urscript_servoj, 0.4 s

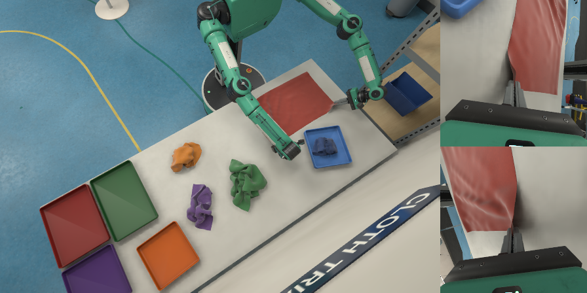R joints 80 12 -102 25 113 -105 -75, 704 -229 807, -54 14 -83, 84 0 -55, 2. L joints 81 20 -109 32 138 -97 -75, 699 227 807, -48 -47 -74, -84 0 55, 2. Torso joints 590. Base. Camera 965 -714 2015, -31 17 -94, 53 85 -1
servoj([1.3934, 0.2166, -1.7724, 0.4392, 1.9789, -1.8396, -1.3092]) # right
rq_move(251) # right
servoj([1.4064, 0.3514, -1.9003, 0.5522, 2.4128, -1.6950, -1.3039]) # left
rq_move(251) # left
set_torso([0.590])
set_base([0.000, 0.000, 0.0000])

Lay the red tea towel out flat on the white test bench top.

servoj([1.3926, 0.2074, -1.7730, 0.4167, 1.9769, -1.8468, -1.3211]) # right
rq_move(216) # right
servoj([1.4035, 0.3464, -1.8979, 0.5379, 2.4126, -1.6990, -1.3121]) # left
rq_move(216) # left
